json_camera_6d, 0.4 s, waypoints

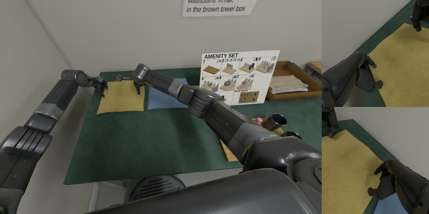R -143 -109 768, -7 62 78, -25 -77 58, 28, tips 15 17 124, 15 76 125, 6 44 74, -10 40 66, -22 39 60. L -346 -95 754, 6 60 80, -7 80 -60, 28, tips 15 -17 124, 15 -76 125, 6 -44 74, -10 -40 66, -21 -39 60. Base. Head -12 52. Camera 595, 1 -60 -80
{"right": {"position": [-0.143, -0.109, 0.768], "rotation": [-0.967, 0.149, -0.209, -0.245, -0.773, 0.585], "gripper": 0.028, "thumb": [0.015, 0.017, 0.124], "index": [0.015, 0.076, 0.125], "middle": [0.006, 0.044, 0.074], "ring": [-0.010, 0.040, 0.066], "little": [-0.022, 0.039, 0.060]}, "left": {"position": [-0.346, -0.095, 0.754], "rotation": [0.995, 0.019, -0.095, -0.072, 0.797, -0.599], "gripper": 0.028, "thumb": [0.015, -0.017, 0.124], "index": [0.015, -0.076, 0.125], "middle": [0.006, -0.044, 0.074], "ring": [-0.010, -0.040, 0.066], "little": [-0.021, -0.039, 0.060]}, "base": [0.000, 0.000, 0.000], "head": [-0.209, 0.909]}

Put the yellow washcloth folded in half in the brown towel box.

{"right": {"position": [-0.142, -0.092, 0.790], "rotation": [-0.967, 0.148, -0.208, -0.244, -0.777, 0.581], "gripper": 0.028, "thumb": [0.015, 0.016, 0.124], "index": [0.015, 0.076, 0.125], "middle": [0.006, 0.043, 0.075], "ring": [-0.010, 0.040, 0.067], "little": [-0.022, 0.039, 0.060]}, "left": {"position": [-0.343, -0.077, 0.778], "rotation": [0.996, 0.020, -0.092, -0.071, 0.799, -0.597], "gripper": 0.027, "thumb": [0.015, -0.017, 0.124], "index": [0.015, -0.076, 0.126], "middle": [0.007, -0.044, 0.075], "ring": [-0.010, -0.040, 0.067], "little": [-0.021, -0.039, 0.060]}, "base": [0.000, 0.000, 0.000], "head": [-0.209, 0.908]}
